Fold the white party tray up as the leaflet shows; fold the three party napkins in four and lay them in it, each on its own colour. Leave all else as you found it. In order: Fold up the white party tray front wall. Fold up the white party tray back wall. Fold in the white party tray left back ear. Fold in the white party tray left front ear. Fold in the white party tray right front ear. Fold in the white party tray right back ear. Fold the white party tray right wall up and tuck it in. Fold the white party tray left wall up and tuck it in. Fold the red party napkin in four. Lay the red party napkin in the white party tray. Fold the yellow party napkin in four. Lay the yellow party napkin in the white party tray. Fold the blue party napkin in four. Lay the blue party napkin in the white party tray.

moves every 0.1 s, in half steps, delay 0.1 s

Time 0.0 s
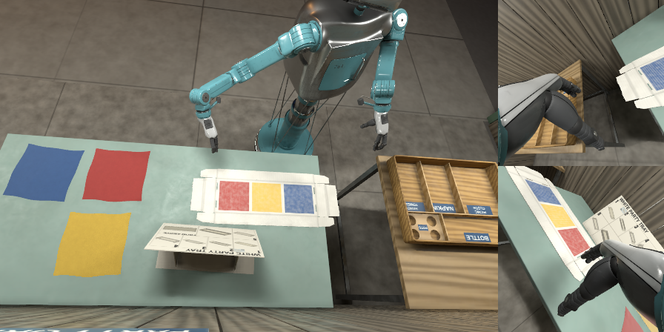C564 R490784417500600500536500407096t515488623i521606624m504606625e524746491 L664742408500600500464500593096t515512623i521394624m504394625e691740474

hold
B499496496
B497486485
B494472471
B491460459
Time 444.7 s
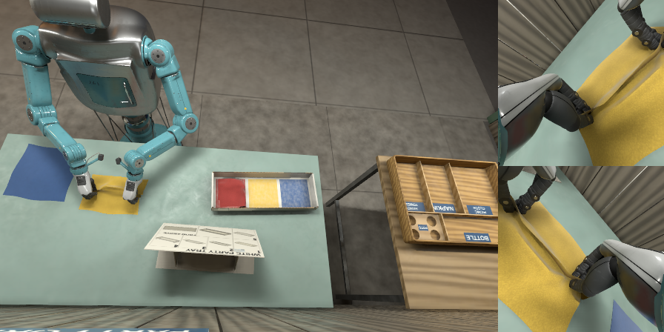C564 R361815356500600499513499401001t516530624i520546624m504547625e305775431 L406815352500600499517501599003t516473624i521455624m504455625e460771429

hold
R498510500t500506499i500497499 L502510500t500492498i499503499m500501499
R498506500t500507499 L502508500t500491498
R498504500i500496499m500497499 L502504500
R498502500t500507498 L502502500
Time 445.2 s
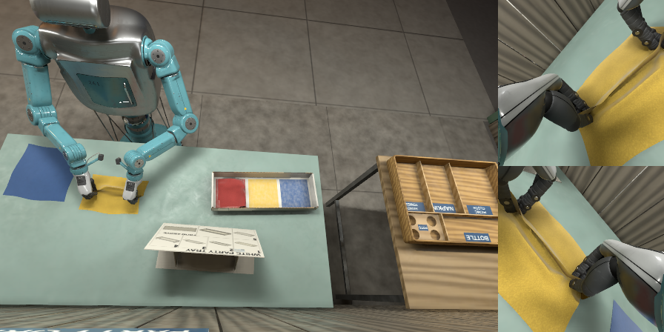C564 R361815356500600499513499401001t516531624i521546624m504547625e305775431 L405815352500600499517501599001t516471624i520455624m504455624e460771429

Rt500508498
Ri500495498 L502502500
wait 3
R498498500498502500500 L502498502498500500500
R498490500498504500500 L502492504498502500500
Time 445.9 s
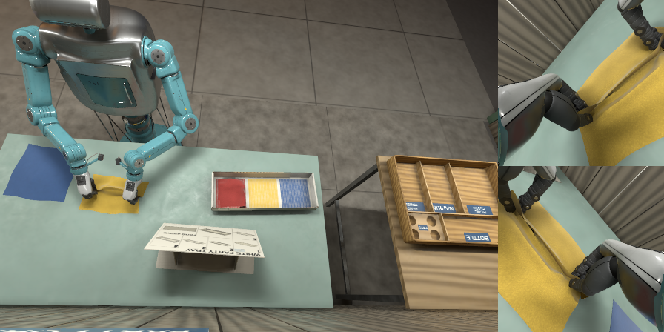C564 R361815356500600499513499401000t517531624i522545624m504546625e305775431 L406815352500600499517501599001t516470624i520455624m504455625e460771429

R496482500498506500500 L502484504498506500500
R496478498496506500500t499508498 L502476502496508502500
R498474498496504500500 L500472502496504502500
R500474498496500500500 L502472502496500500500
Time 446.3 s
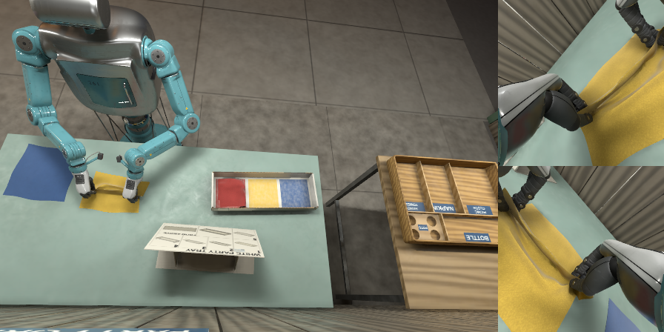C564 R360812356500600497509497400000t516531624i522546624m504546625e305775431 L406811352499600497520503598000t516470624i520455624m504455625e462770430

R500474496494498500500 L500472502494498500500
R498474496494498500500 L500474502494498502500
R500472498494498498500 L500474500494498502500
R502472498494498498500 L500474500
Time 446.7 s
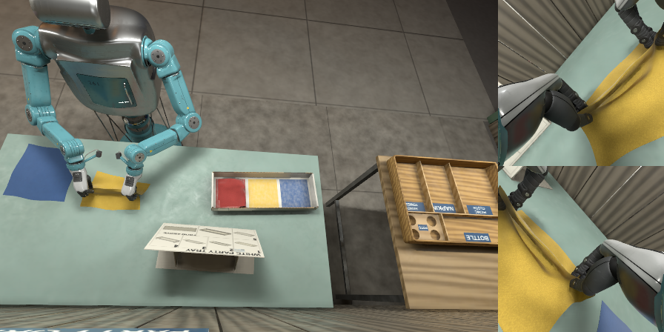C564 R360806355500600493510493401000t516532624i522546624m504546625e304774431 L406806353499600493520507598000t516470624i520455624m504455625e464770430

R502474498494498500500 L500474500496498500500e508492496
R500474498 L500474500494498500500
R500474498496498500500 L502472500494498502500
R500474496494498498500 L502474500494500502500
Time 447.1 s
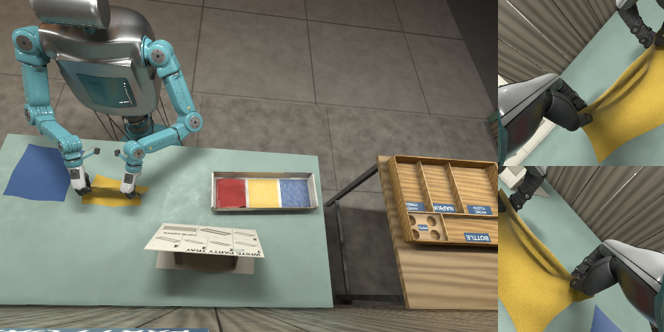C564 R360800354501599489511489401000t516532624i522546624m504546625e303774430 L406800353498599489518511598000t516470624i520455624m504455625e465769430

R500474496494498498500 L502474498494500500500
R500474496494500500500 L500474498494498500500
R500474494494500500500 L500474498494498502500
R500474494494498500500 L498476498496498502500
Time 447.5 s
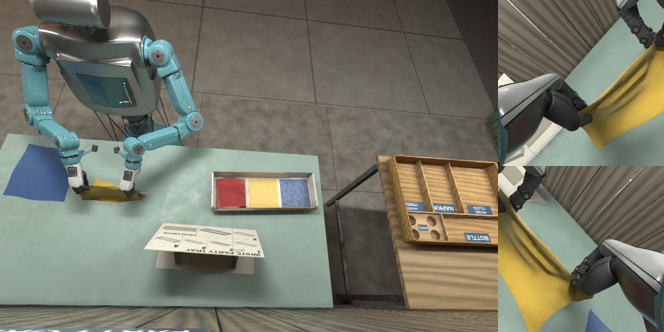C564 R360795353502599485512485402000t516532624i522546624m504546625e302773429 L406794352498599485517515597000t516470624i520455624m504455625e466768430

R500474494494498500500 L500474498496498500500
R500476496496498500500 L500474496494498500500
R500480496496498498500 L500478496
R500484498 L500484498496500500500
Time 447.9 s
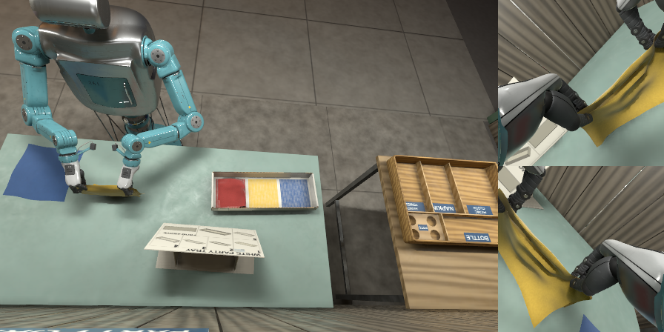C564 R360789352502598481513481403000t516532624i522546624m504546625e302772428 L406789351497598481516519597000t516470624i520455624m504455625e466767429

R498492498498500500500 L498492500498500500500
hold
hold
hold
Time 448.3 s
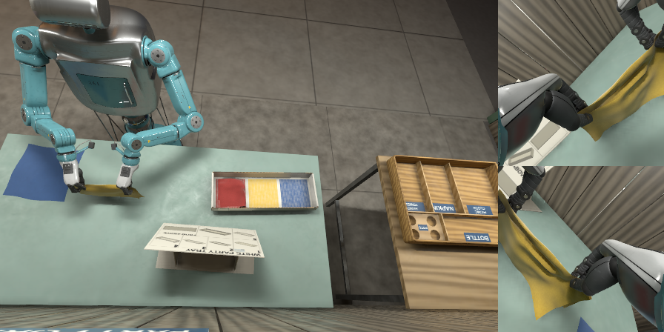C564 R360787352502598479513479403000t516532624i522546624m504546625e302771428 L406787351497598480516521597000t516470624i520455624m504455625e466767428

hold
hold
hold
hold
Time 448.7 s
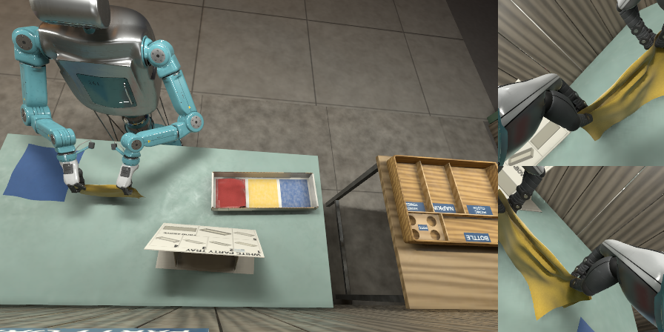C564 R360787352502598479513479403000t516532624i522546624m504546625e302771428 L406787351497598480516521597000t516470624i520455624m504455625e466767428

hold
hold
hold
R500502492502500500500e498492492 L500500490
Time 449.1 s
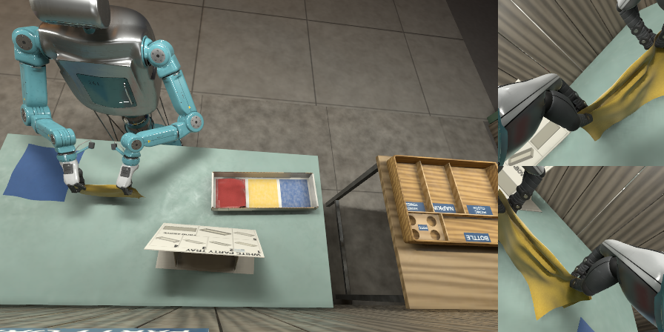C564 R360787352502598479513479403000t516532624i522546624m504546625e302771428 L406787351497598480516521597000t516470624i520455624m504455625e466767428

R500502482e500490486 L500502482502500500500
R500504472504500500500 L500504472504500500500
R502506468506500500500 L500506468506500500500
R500504470506500500500 L500506468506500500500
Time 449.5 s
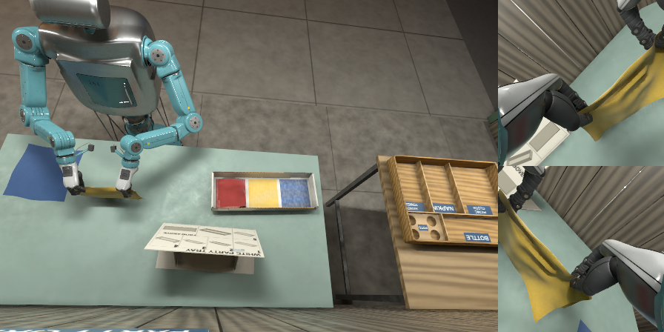C564 R360788348502598481513481403000t516532624i522546624m504546625e302770425 L406787348497598481516519597000t516470624i520455624m504455625e464766426

R498506474506500502500 L500506474506500500500
R498506478506500502500 L500508478506500498500
R500508482506500500500 L500508482506500498500
R500510488504500500500 L498508488506500500500
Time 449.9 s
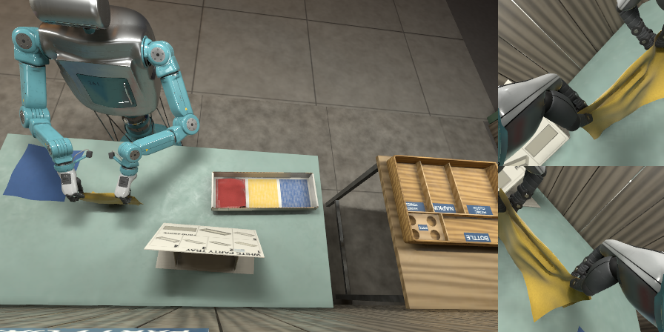C564 R360789343501599486513486402000t515532624i522546624m504546625e305767421 L406789342498599486516514598000t516470624i520455624m504455625e461764422

R498510492504500500500 L498508492504500500500
R500510498 L502510496
R500510504 L504512502
R500512510 L502512510
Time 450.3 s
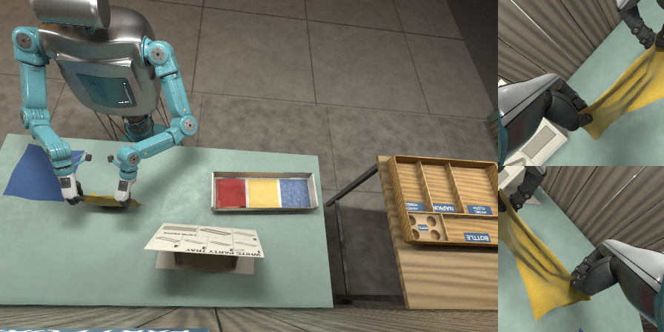C564 R360791341502599489513489402000t515532624i522546624m504546625e306766420 L406791340498599489516511598000t516470624i520455624m504455625e460764421

R500512514498500500500 L500512514498500500500
R500514518496500500500 L500514520496500500500
R500514522 L500516522
R500514522498500500500 L500514522
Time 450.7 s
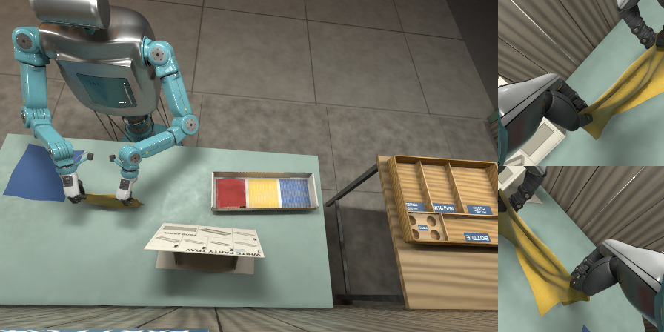C564 R360794344502599488513487402000t515532624i522546624m504546625e305768423 L406793343498599488516513598000t516470624i520455624m504455625e461766424

R498510518 L500510518498500500500
R500506510 L500506510
R500502504
hold
